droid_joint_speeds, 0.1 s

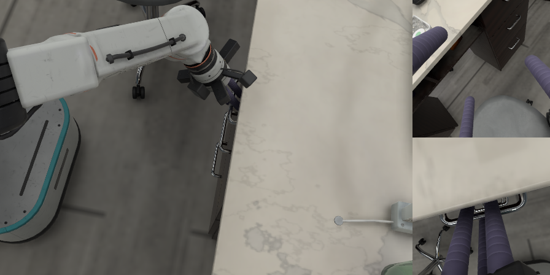R joints 112 -7 44 76 75 52 44, 733 100 104, 53 0 -85, 42 -87 27, 19. L joints 137 120 64 114 90 79 -71, 499 506 303, 68 -51 -52, -66 -74 -13, 116. Torso joints 531. Camera 682 -344 949, 0 38 -93, 98 18 8

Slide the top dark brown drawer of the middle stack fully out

[0.00, 0.00, 0.00, 0.00, 0.00, 0.00, 0.00, 1.00, 0.00, 0.00, 0.00, 0.00, 0.00, 0.00, 0.00, 0.00, 0.000]
